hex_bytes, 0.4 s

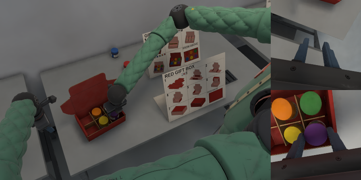R -82 979 597, -12 98 17, 82 0 58, 52. L -354 859 439, 11 99 8, 57 0 -82, 32. Base. Camera 1076, 3 80 61, 100 -4 0

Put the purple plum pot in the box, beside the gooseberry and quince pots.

7BD7FA9298008008009DC800800800800800800B49800800800
